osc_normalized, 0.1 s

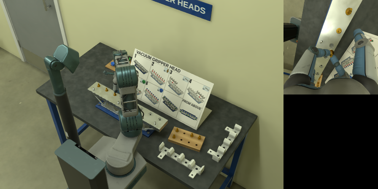R 423 272 181, 0 -1 -100, 94 -35 0, 6, tips 0 -14 155, 97 0 156, 0 11 154, -97 0 156. Base. Camera -600 -693 1579, 54 44 -71, 61 -80 -3

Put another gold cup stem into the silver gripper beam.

[0.000, 0.005, -0.055, 0.000, 0.000, 0.000, 1.00, 0.000, 0.000, 0.000, 0.000, 0.000, 0.000, 0.000, 0.000, 0.000, 0.000, 0.000, 0.000, 0.000, 0.000, 0.000]
